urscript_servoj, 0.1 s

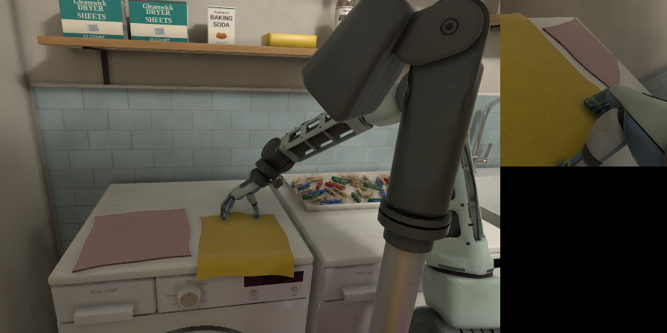R joints 9 20 41 110 32 39 -83, 730 263 861, 0 2 -100, 2 100 2, 81, tips 12 -7 103, 18 89 104, 2 89 105, -11 90 102, -24 88 86. Camera -96 398 1294, 93 -18 -31, -18 -98 3
servoj([0.1490, 0.3478, 0.7141, 1.9202, 0.5635, 0.6778, -1.4510])
rq_move(0)
set_thumb([0.012, -0.007, 0.103])
set_index([0.018, 0.089, 0.104])
set_middle([0.002, 0.089, 0.105])
set_ring([-0.011, 0.090, 0.102])
set_little([-0.024, 0.088, 0.086])

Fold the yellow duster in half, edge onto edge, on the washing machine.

servoj([0.1188, 0.4005, 0.6762, 1.8463, 0.5070, 0.6999, -1.4155])
set_thumb([0.013, -0.006, 0.103])
set_index([0.017, 0.090, 0.104])
set_middle([0.002, 0.087, 0.107])
